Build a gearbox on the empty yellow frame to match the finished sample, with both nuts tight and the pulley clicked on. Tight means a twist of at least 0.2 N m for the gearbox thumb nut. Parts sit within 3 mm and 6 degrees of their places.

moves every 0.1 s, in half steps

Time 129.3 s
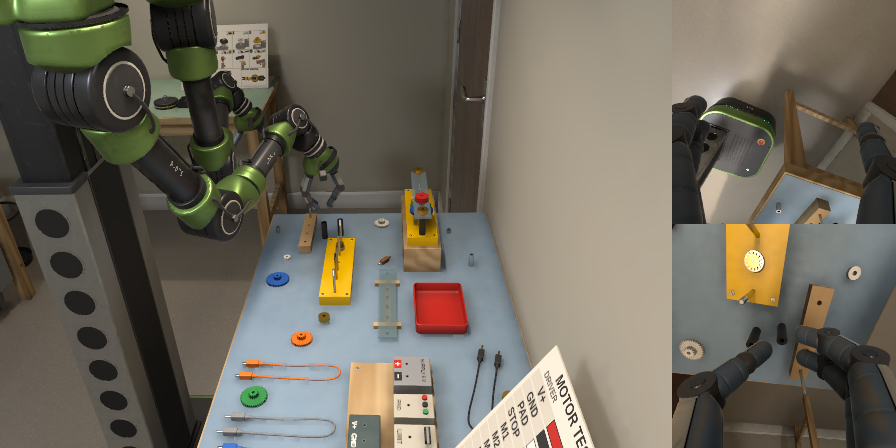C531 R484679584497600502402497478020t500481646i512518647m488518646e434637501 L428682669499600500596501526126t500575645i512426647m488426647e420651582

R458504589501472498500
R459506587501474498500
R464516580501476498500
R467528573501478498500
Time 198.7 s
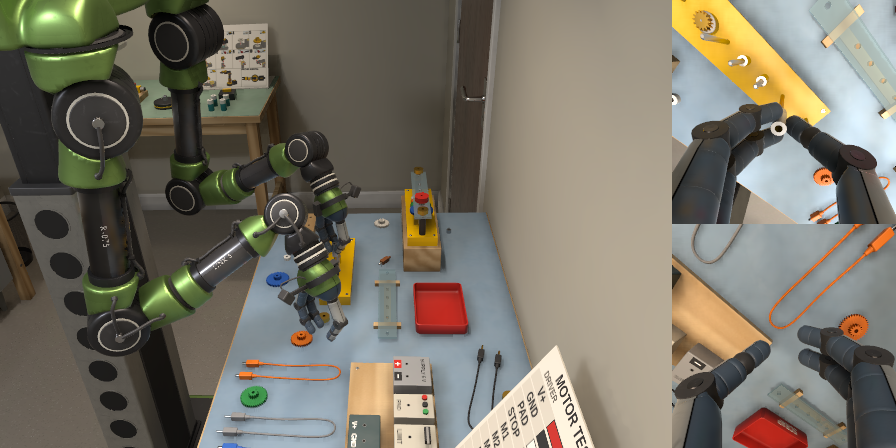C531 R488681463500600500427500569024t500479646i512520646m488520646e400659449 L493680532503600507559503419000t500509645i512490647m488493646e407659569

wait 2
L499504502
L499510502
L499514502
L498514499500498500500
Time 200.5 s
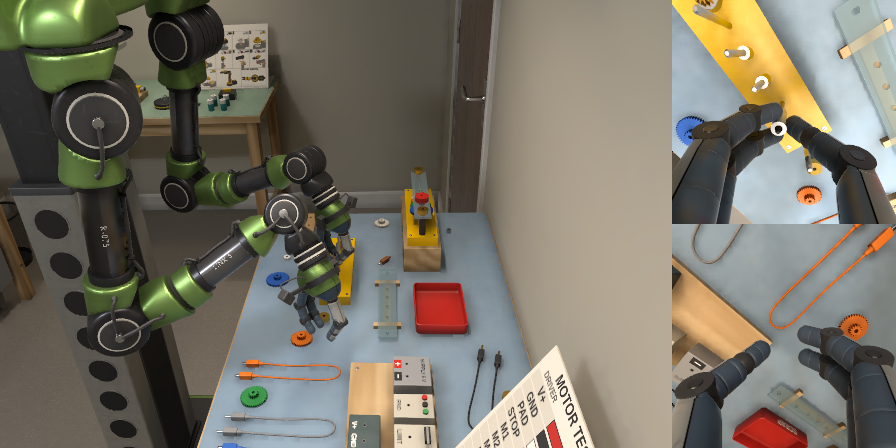C531 R488681463500600500427500569024t500479646i512520646m488520646e400659449 L494688532502600508574504433000t500509645i512490647m488493646e403658571

L498512499501488498500
L497514501500490500500
L497514501
L497512501
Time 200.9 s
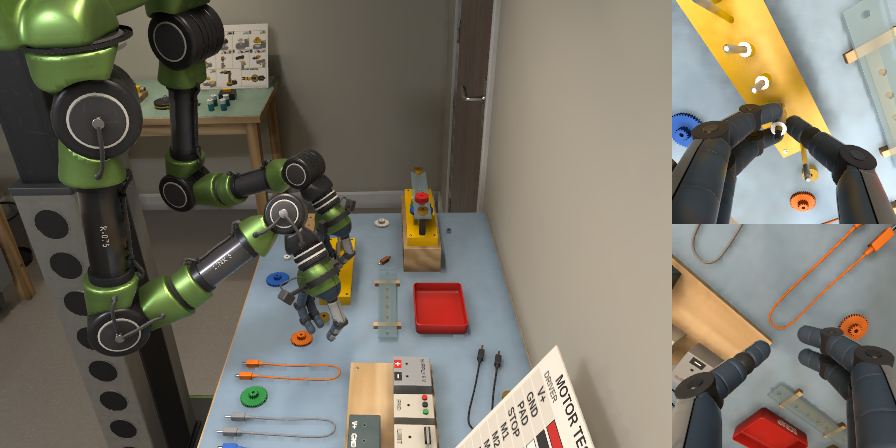C531 R488681463500600500427500569024t500479646i512520646m488520646e400659449 L493691533501600508578504438000t500509645i512490647m488493646e402658572

L498512499
L498510499
L498512499
L497512501
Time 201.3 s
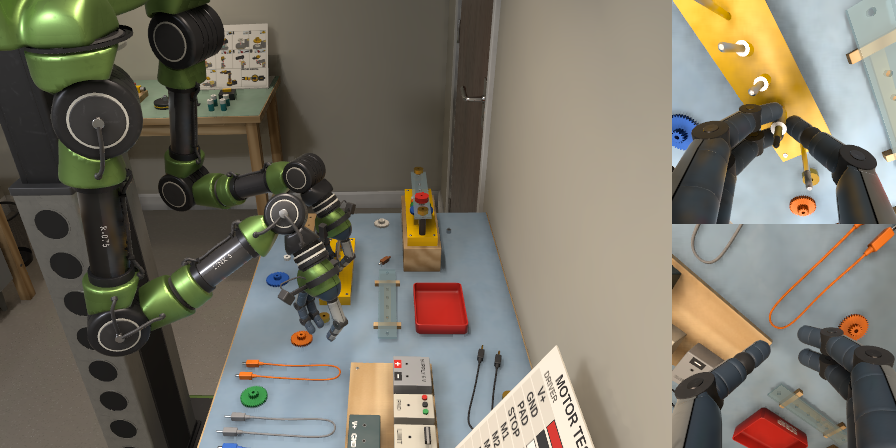C531 R488681463500600500427500569024t500479646i512520646m488520646e400659449 L493693532501600508578504438000t500509645i512490647m488493646e402658572

L498512499
L500512500
L500512500
L500512500
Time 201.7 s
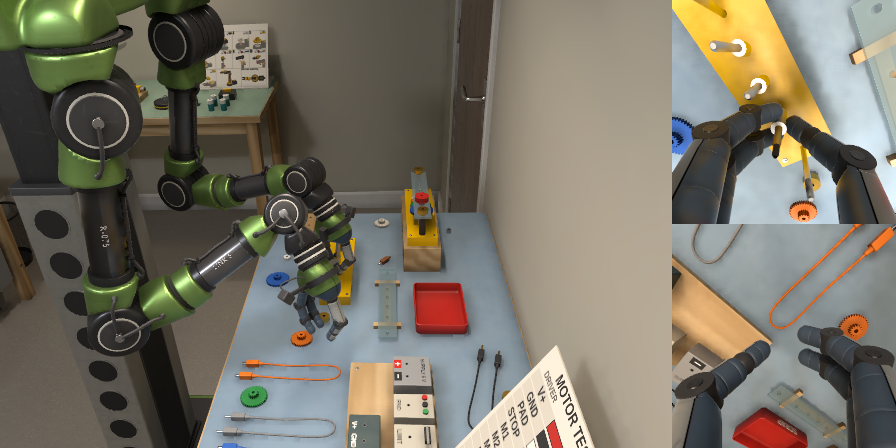C531 R488681463500600500427500569024t500479646i512520646m488520646e400659449 L493695532501600508578504438000t500509645i512490647m488493646e401657572

hold
hold
L498500499
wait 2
Lt500498499i500503499m500501500
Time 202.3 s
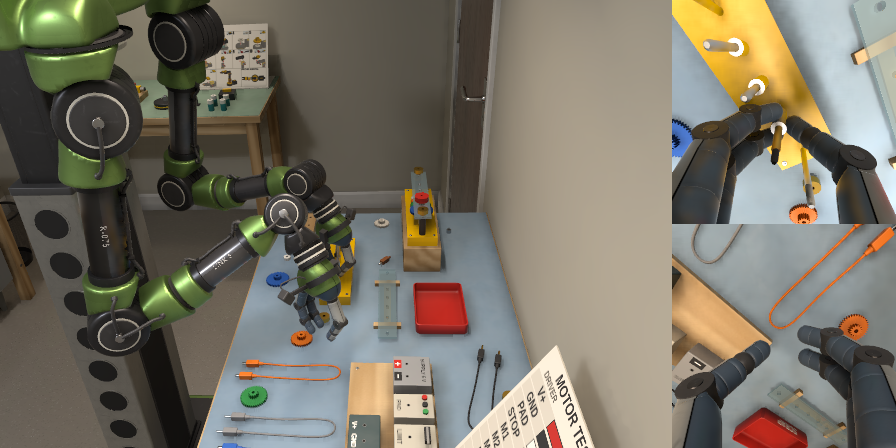C531 R488681463500600500427500569024t500479646i512520646m488520646e400659449 L494696532501600508578504438000t500509645i512490647m488493646e401657572

Lt500501500i500501500m500501500
Lt500502500i500498500m500498500
Lt500503500i500497500m500497500
Lt500504500i500496500m500495500
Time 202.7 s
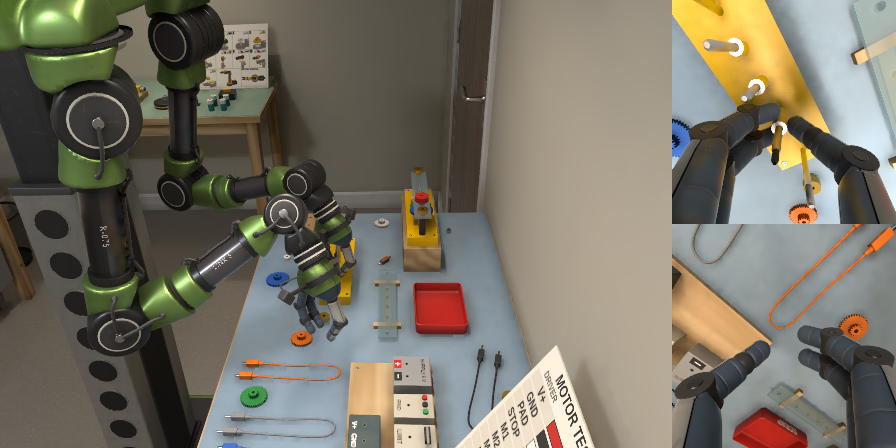C531 R488681463500600500427500569024t500479646i512520646m488520646e400659449 L494696532501600508578504438005t500512645i512488647m488492646e401657572

Lt500507500i500492500m500489500
Lt500508500i500491500m500489500
Li500495500m500492500
hold
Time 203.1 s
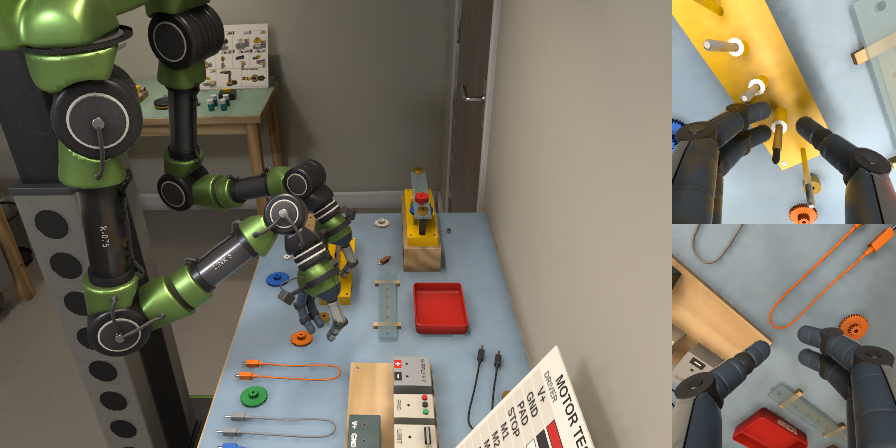C531 R488681463500600500427500569024t500479646i512520646m488520646e400659449 L494696532501600508578504438022t500520645i512480647m488481646e401657572

hold
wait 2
L497478501
L497452501498500499500
L498420499
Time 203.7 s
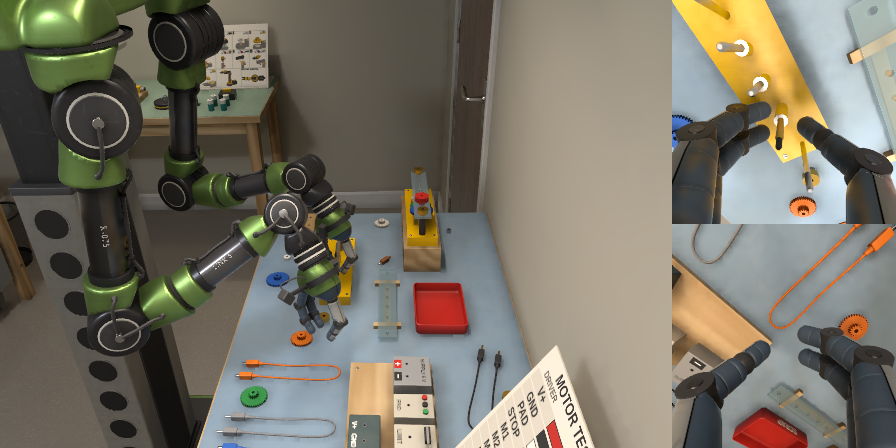C531 R488681463500600500427500569024t500479646i512520646m488520646e400659449 L493692532502600507578503438023t500520645i512480647m488480647e402658572

L502398501
L516392518499502502500
L532402541499504502500
L552426565499508502500
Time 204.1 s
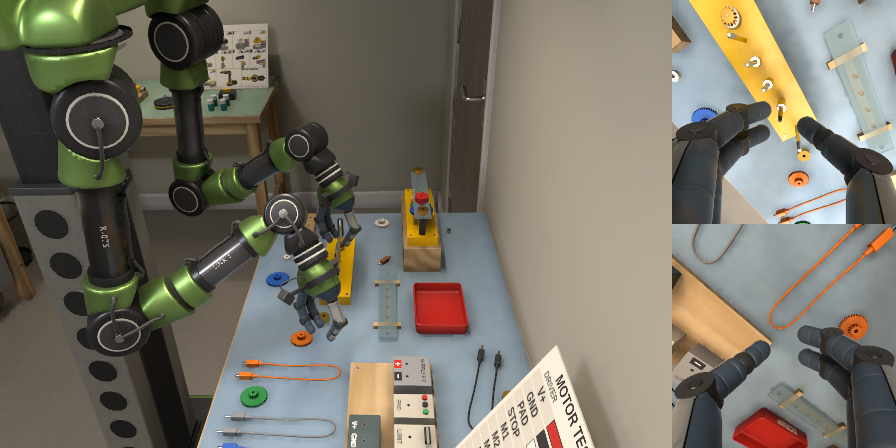C531 R488681463500600500427500569024t500479646i512520646m488520646e400659449 L497674536501600506577503437023t500520645i512480647m488480647e409659568

L564448581499510502500
L572460589499512502500
L575462593500512500500
L576464595500512500500
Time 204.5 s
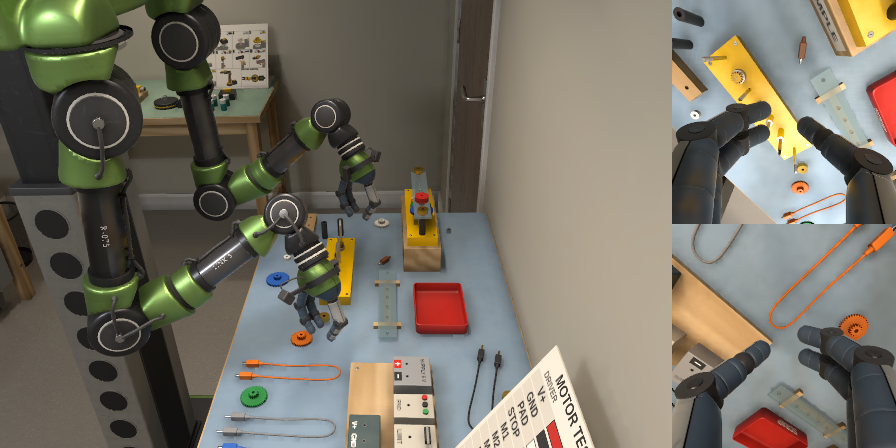C531 R488681463500600500427500569024t500479646i512520646m488520646e400659449 L510667552501600505573503431023t500520645i512480647m488480647e423660564

L577466598500512500500
L581468593500514500500
L587470589500516500500
L592474583500520500500
